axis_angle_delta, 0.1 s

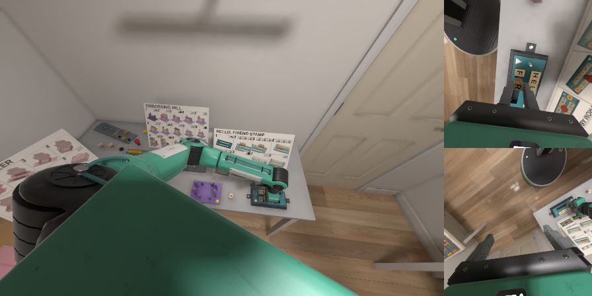R 406 -412 494, 0 0 -100, 0 100 0, 110. L 468 -34 71, 0 0 -100, 93 36 0, 23. Base. Head 29 52. Camera 121 34 821, 54 30 -78, 48 -88 0

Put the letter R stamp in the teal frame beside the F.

right position: 0.0 0.0 0.0; rotation: -0.73 0.68 -0.03 0.1
left position: 0.0 0.0 -0.3; rotation: -0.17 -0.76 0.62 0.4; gripper: 0.0
base: 0.0 0.0 0.0
